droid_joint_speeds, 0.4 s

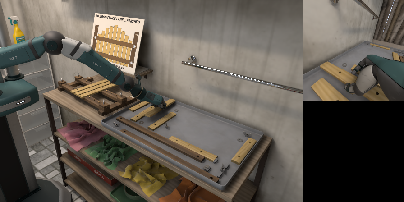R joints -53 65 66 0 49, 504 648 41, -16 55 -82, 96 27 0, 18, tips 15 24 124, 15 71 125, 6 43 68. Torso joints 618. Base. Camera 1218 -211 650, -59 66 -46, 74 67 0

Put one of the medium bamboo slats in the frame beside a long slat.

[0.10, -0.60, 0.79, -0.20, 0.01, 0.97, 0.003, 0.005, -0.002, 0.000, -0.004, -0.001, 0.000, 0.000, -0.007, 0.000, 0.000, 0.000, 0.000]
